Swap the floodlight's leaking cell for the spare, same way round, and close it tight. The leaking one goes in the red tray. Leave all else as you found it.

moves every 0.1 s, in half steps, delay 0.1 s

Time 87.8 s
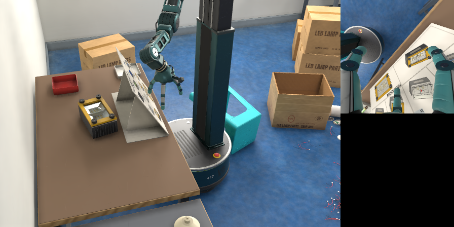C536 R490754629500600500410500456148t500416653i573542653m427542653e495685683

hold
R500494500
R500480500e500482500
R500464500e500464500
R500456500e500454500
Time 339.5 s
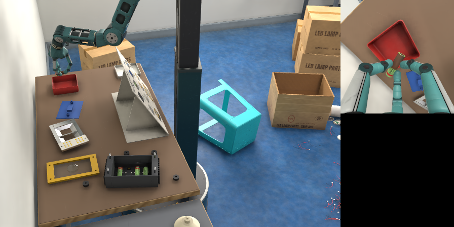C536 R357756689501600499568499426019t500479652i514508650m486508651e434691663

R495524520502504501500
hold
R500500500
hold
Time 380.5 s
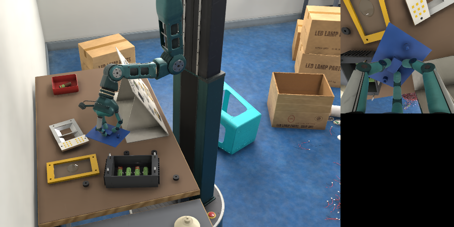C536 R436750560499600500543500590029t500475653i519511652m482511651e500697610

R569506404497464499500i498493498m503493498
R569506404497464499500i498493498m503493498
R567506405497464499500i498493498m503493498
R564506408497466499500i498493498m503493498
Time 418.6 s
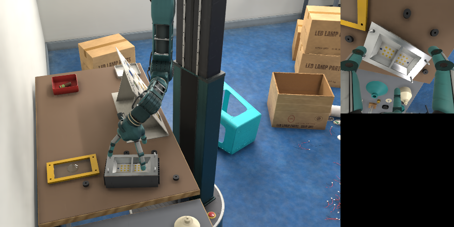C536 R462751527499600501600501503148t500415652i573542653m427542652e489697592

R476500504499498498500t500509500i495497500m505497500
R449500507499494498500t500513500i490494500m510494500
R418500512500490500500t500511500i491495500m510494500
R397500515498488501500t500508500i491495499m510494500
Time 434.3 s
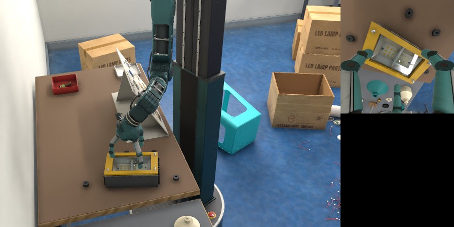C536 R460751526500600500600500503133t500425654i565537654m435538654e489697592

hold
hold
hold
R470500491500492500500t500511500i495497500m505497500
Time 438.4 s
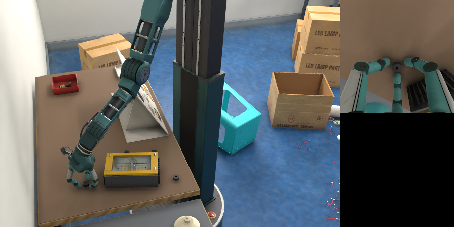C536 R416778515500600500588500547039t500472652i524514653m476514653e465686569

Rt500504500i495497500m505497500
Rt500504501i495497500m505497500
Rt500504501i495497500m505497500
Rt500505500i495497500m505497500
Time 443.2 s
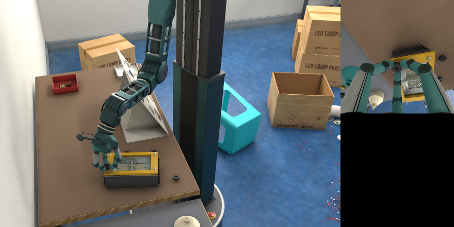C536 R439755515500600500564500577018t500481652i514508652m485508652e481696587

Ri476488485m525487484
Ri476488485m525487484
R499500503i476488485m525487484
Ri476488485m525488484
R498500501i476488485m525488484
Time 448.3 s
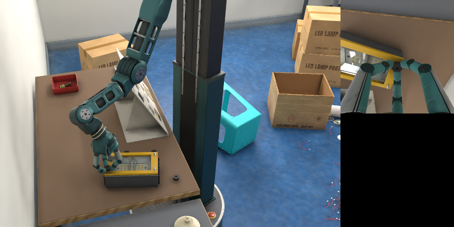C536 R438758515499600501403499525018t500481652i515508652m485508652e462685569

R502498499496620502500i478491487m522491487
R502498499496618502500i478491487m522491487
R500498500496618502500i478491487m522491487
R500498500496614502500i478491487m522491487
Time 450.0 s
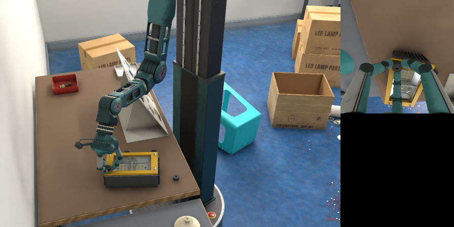C536 R439757515500600500528500596022t500480652i517510653m483510653e480696588

R500496500502412499500t500496500i503501499m497502499
R497496499500396500500t500492500i508505500m492504500
R498498501500388500500t500494500i507504500
R500498500500384500500
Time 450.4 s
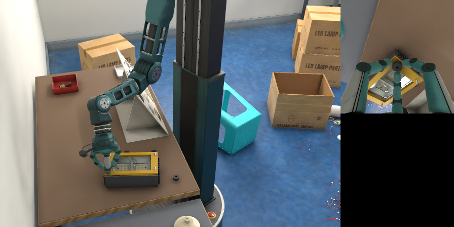C536 R439757515499600500465499594034t500473652i522513652m479512652e475694584

R499498498499382498500i501501500
R497500499501382497500
R498500501502382499500
R500500500502382499500
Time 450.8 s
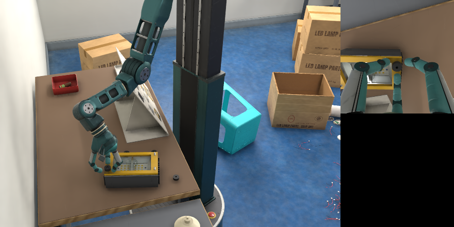C536 R438757515500600499406500535040t500472652i525514652m475514652e465688573

R500500500502382499500
R500498500502382499500
R502498499502382499500
R502500499502382499500
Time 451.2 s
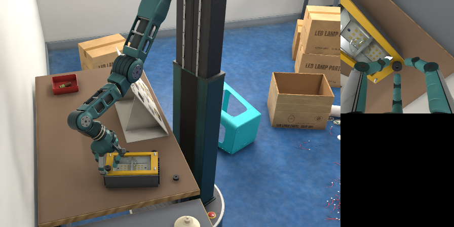C536 R438757515500600499412500453040t500472652i525514652m475514652e459678560

R500500500503382501500
R500500500501382502500
R500498500500382500500
R503500501499382503500
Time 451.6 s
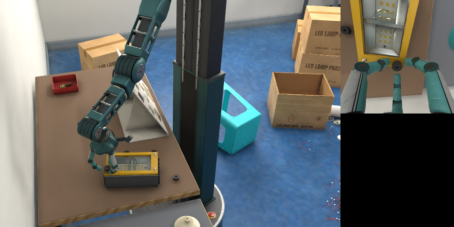C536 R438757515501600500477500403040t500472652i525514652m475514652e462673552

R502500499499382503500
R500502500499382503500
R500500500498382501500
R501502502498382501500
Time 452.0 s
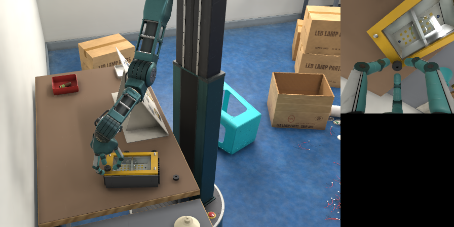C536 R438757515501600500558500418040t500472652i525514652m475514652e471682559

R501500502499382503500
R501500502499382503500
R500500500498382501500
R500502500498384501500
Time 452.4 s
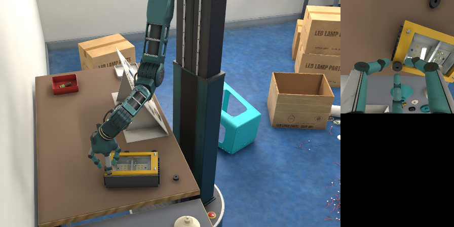C536 R439757515500600501599500490040t500472652i525514652m475514652e479691573

R502502499498386501500
R500502500498396501500
R500504500497412499500
R500504500497436499500
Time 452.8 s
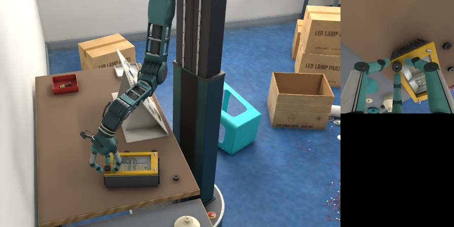C536 R439757515500600501578500563040t500472652i525514652m475514652e481695584

R500504500498468501500
hold
R500500500
hold
Rt500504500i496498500m504498500
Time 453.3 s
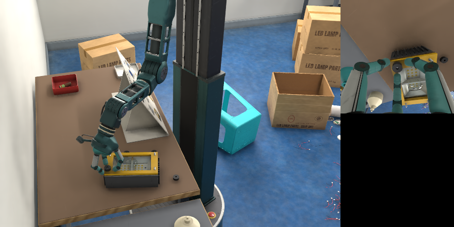C536 R439758515499600500563500578040t500472652i525514652m475514652e481696587

hold
Rt500504500i496498500m504498500
Rt500504500i496498500m504497500
Rt500504500i496498500m504498500
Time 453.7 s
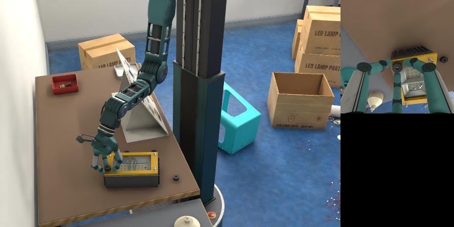C536 R438758515500600500563500578031t500476652i521512652m479512652e481696587

Rt500504500i496498500m504497500
Rt500504500i496498500m504497500
Rt500504500i496498500m505497500
R500500500500508500500t500502499i497498498m504498498
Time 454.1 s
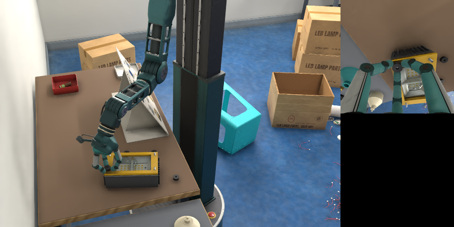C536 R438757515500600500563500578022t500481653i517510653m483510653e481696587

R500500500499526498500t500508496i489494494m511493493
R500500500499552498500t500514493i482490490m518489489
R500500500502580499500t500516492i481489488m520489488
R500498500502600499500
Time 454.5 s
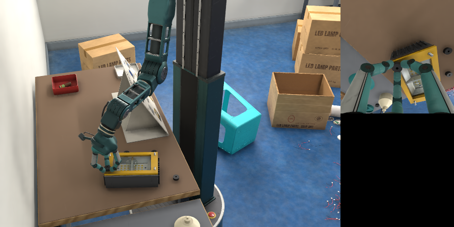C536 R439758515501600500581500558019t500482652i515509652m484509652e481695586

R500498500501612502500i482490489
R500498500501618502500t500514493
R500498500500618500500
R499498498500618500500
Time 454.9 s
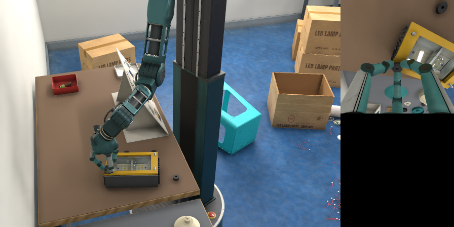C536 R439758515500600500598500482018t500482652i515509651m485509652e480692576

R499498498502618499500
R499498498502618499500
R499498498500618500500
R499498498500618500500
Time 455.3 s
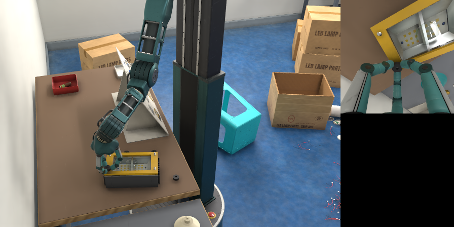C536 R439758515500600500551500414018t500482652i515509651m485509652e473684561

R499498498499618498500
R497498499499618498500
R498498501499618498500
R500498500499618498500
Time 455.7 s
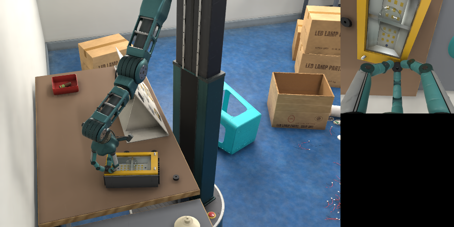C536 R439758515499600500470500405018t500482652i515509651m485509652e464674552

R500498500497620497500
R498498501497620497500
R498498501497620499500
R500498500497620499500
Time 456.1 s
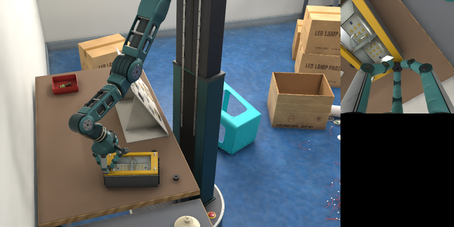C536 R439758515500600501408500460018t500482652i515509652m485509652e458676557

R500500500497620499500
R500498500497620499500
R500498500496620502500
R500500500496620502500
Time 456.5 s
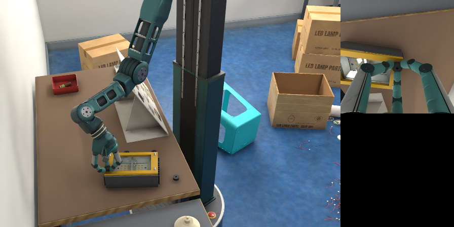C536 R439758515500600502410499543018t500482652i515509651m485509652e463686570

R500498500496620502500
R500498500496620502500
R500500500496616502500
R500500500496610502500
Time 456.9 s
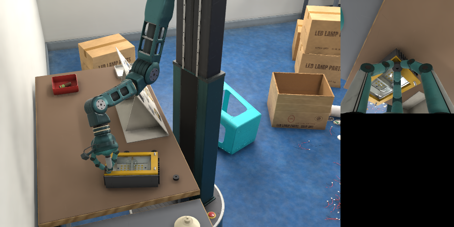C536 R439758515501600502473499596018t500482652i515509651m485509652e473693582

R500500500496596502500
R500500500497574503500
R500500500499542503500
hold
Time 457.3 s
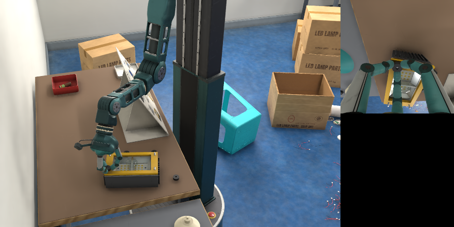C536 R439758515500600500533500594018t500482652i515509651m485509652e479695587

Rt500512494i485490492m515491491
R500500500498500501500t500509496i488492494m512492493
Ri488492494
Ri488492493m513492493
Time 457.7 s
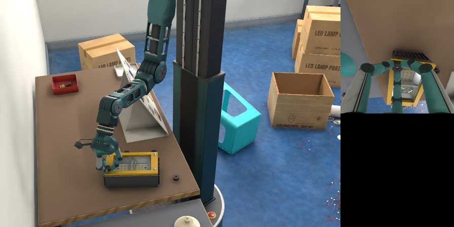C536 R439758515500600500536500593019t500482652i516509652m485509652e480696588

Rt500507497i491494495m509494495
R500500500500498500500t500502499i497498499m503498499
R500500500500492500500t500499500i501500500m499500500
R500500500500476500500t500499500m499501500
R500500500500456500500t500498500i501501500m499501500
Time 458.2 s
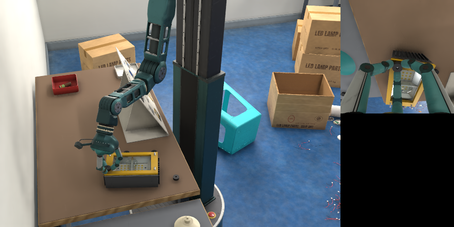C536 R439758515500600500532500595022t500481652i517510652m483510652e480696588

R498498501502428499500t500498500i502501500m498501500
R498494501500406500500t500494500i506503500m494503500
R499494498500392500500t500492500i507504500m493504500
R499498498500384500500t500494500i505503500
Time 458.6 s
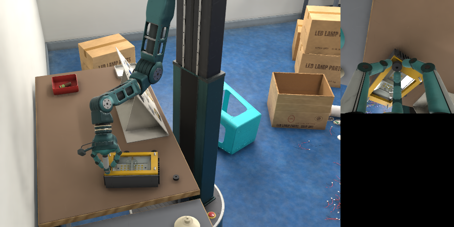C536 R439757516500600500477500597031t500476652i521512652m480512652e476694585

R497500499499382498500
R497500499499382498500
R497498499500382500500
R499498498502382499500
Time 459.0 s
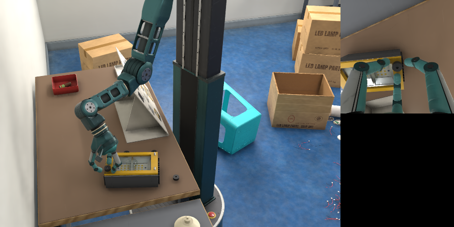C536 R438757515500600499412500547040t500472652i524514652m476514652e466689575

R500500500502382499500
R500500500502382499500
R500498500500382500500
R499498498500384500500
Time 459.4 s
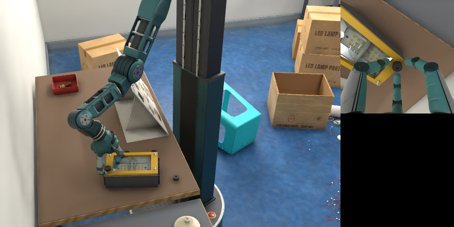C536 R438757515500600499407500464040t500472652i524514652m476514652e459679562

R502500499501382502500
R502498499501382502500
R502500499501382502500
R500500500501384502500
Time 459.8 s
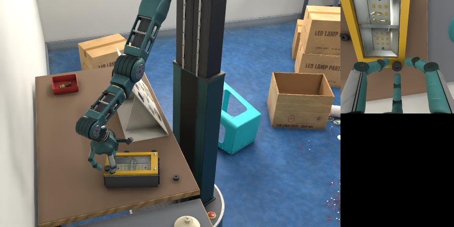C536 R439757515501600499465499406040t500472652i524514652m476514652e461674553

R500500500501382502500
R500500500501382502500
R500500500499382503500
R500502500498382501500
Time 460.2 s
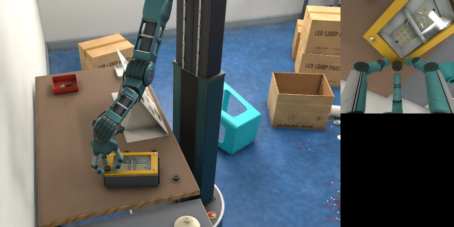C536 R438757515501600500547500412040t500472652i524514652m476514652e470680557

R503500501498382501500
R503500501499382503500
R501500502499382503500
R500502500498382501500
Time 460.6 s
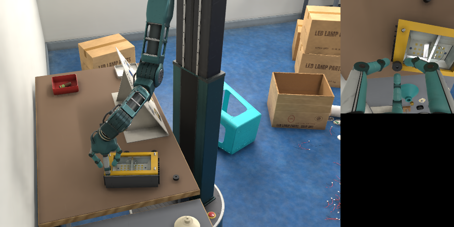C536 R439757515500600501597500477040t500472652i524514652m476514652e478690571

R500502500497384499500
R500500500497388499500
R500502500498402501500
R499506498498420501500
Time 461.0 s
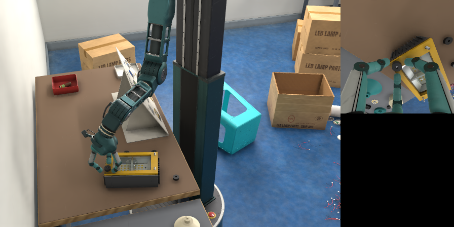C536 R439757515500600501583499556040t500472652i524514652m476514652e481695583

R499504498497450499500
hold
R500500500498496501500
hold
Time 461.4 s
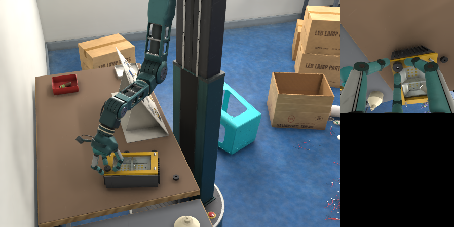C536 R438758515500600500563500578040t500472652i524514652m476514652e481696587

hold
Rt500501500i499499500m501499500
Rt500504500i496498500m504498500
hold
Rt500504500i496498500m504498500
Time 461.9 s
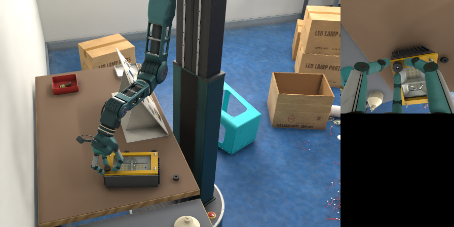C536 R439758515500600500563501578037t500473652i523513652m477513652e481696587

Rt500504500i496498500m504498500
Rt500504500i496498500m504498500
Rt500504500i496498500m504498500
Rt500504500i496498500m504497500
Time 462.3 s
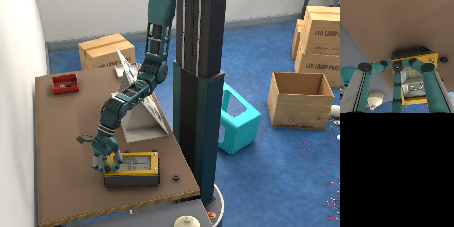C536 R439758515500600500563500578026t500478652i519511652m482511652e481696587

Rt500504500i501500500m505497500
Rt500501500i497499499m503498499
Rt500506497i489494495m510494495
Rt500511495i483490492m515491491
R498500501500502500500t500510495i485491492
R498500501500516500500
